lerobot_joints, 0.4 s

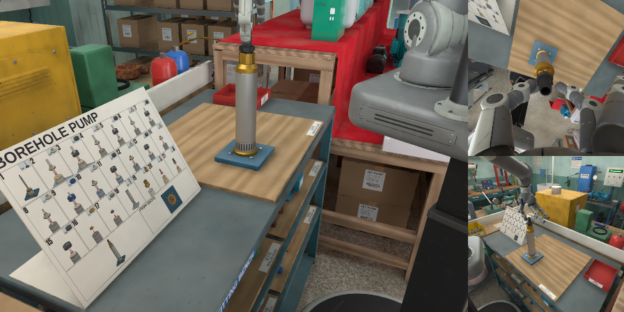R joints 34 9 60 113 -33 73 60, 479 147 373, 3 -4 -100, 65 -76 5, 37, tips 0 -31 176, 30 125 157, 0 29 178, -30 123 158. Torso joints 880. Base. Camera -238 860 546, 65 -60 -47, -68 -73 0
{"j1.pos": 34.0, "j2.pos": 9.2, "j3.pos": 59.6, "j4.pos": 112.9, "j5.pos": -32.8, "j6.pos": 73.3, "j7.pos": 60.1, "grip.pos": 24, "thumb_x.pos": 0.0, "thumb_y.pos": -31.1, "thumb_z.pos": 175.6, "index_x.pos": 30.3, "index_y.pos": 124.7, "index_z.pos": 157.0, "middle_x.pos": 0.0, "middle_y.pos": 28.9, "middle_z.pos": 177.8, "ring_x.pos": -30.3, "ring_y.pos": 123.2, "ring_z.pos": 158.5, "t1.pos": 879.9, "forward.pos": 0.0, "left.pos": 0.0, "turn_left.pos": 0.0}

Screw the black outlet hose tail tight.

{"j1.pos": 41.0, "j2.pos": 8.8, "j3.pos": 65.7, "j4.pos": 114.0, "j5.pos": -30.6, "j6.pos": 70.7, "j7.pos": 15.6, "grip.pos": 24, "thumb_x.pos": 0.0, "thumb_y.pos": -31.0, "thumb_z.pos": 175.5, "index_x.pos": 30.3, "index_y.pos": 124.7, "index_z.pos": 157.3, "middle_x.pos": 0.0, "middle_y.pos": 28.3, "middle_z.pos": 177.7, "ring_x.pos": -30.3, "ring_y.pos": 125.3, "ring_z.pos": 157.0, "t1.pos": 880.2, "forward.pos": 0.0, "left.pos": 0.0, "turn_left.pos": 0.0}
